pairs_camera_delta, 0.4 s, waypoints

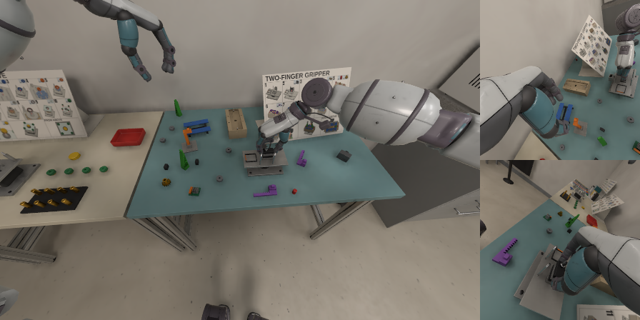R 113 -40 636, -5 63 78, -100 2 -8, 21, tips 21 29 153, 22 86 155, 8 55 79. L -232 -253 448, 2 66 75, -56 62 -54, 50, tips 21 -23 153, 30 -93 154, 6 -93 154. Base. Head 11 51. Camera 559, 0 -63 -77

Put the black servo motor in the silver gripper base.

R: position x=+0 y=+2 z=+2 grip=-16 thumb thumb_x=+1 thumb_y=+15 thumb_z=-3 index index_x=+2 index_y=-14 index_z=-3 middle middle_x=+0 middle_y=+0 middle_z=+0 | L: grip=+1 thumb thumb_x=+0 thumb_y=+0 thumb_z=+0 index index_x=+0 index_y=+0 index_z=+0 middle middle_x=+0 middle_y=+0 middle_z=+0 | base forward=+0 left=+0 turn_left=+0.0
